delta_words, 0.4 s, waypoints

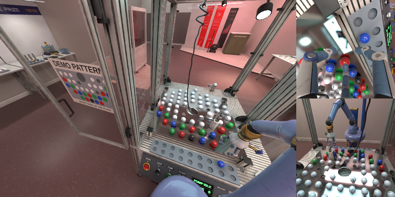R 521 654 298, -2 100 6, -98 -1 -20, 55, tips 0 -35 146, 31 18 147, -30 18 147. Base. Head 20 39. Camera 778, 0 63 78, 100 0 0

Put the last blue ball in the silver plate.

R left 38 down 39 near 59 tipnear 3 cw 2 tipright 1 open 1t500501500i500500500m500500500 B500500500 E499500
